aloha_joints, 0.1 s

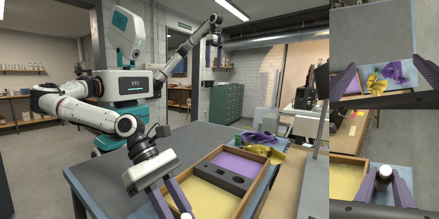R joints 87 42 -99 68 -117 41 42, 748 -320 58, 71 0 -71, 0 -100 0, 32. L joints -20 142 40 64 132 -115 11, 416 387 425, 0 0 -100, 0 100 0, 128. Torso joints 351. Base. Camera 892 -532 364, -68 70 -20, 72 70 -1
[-0.355, 2.472, 0.693, 1.110, 2.312, -2.005, 0.192, 1.00, 1.516, 0.731, -1.728, 1.191, -2.036, 0.709, 0.733, 0.25, 0.351, 0.000, 0.000, 0.000]

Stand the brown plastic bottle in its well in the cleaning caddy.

[-0.354, 2.472, 0.693, 1.111, 2.312, -2.005, 0.192, 1.00, 1.522, 0.733, -1.726, 1.196, -2.033, 0.717, 0.729, 0.21, 0.351, 0.000, 0.000, 0.000]
